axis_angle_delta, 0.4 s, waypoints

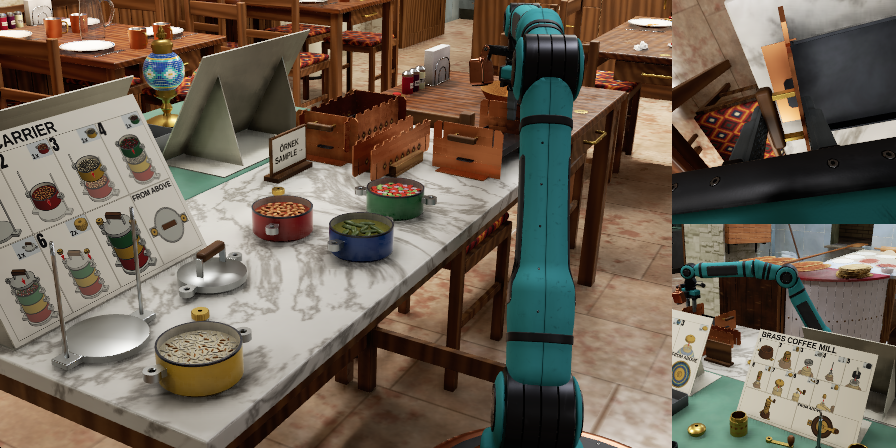R 399 -776 82, 0 0 -100, 7 100 0, 37. Camera -263 1202 621, 47 -80 -38, -86 -51 0

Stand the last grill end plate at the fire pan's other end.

position: 0.0 0.1 -0.2; gripper: 5.6
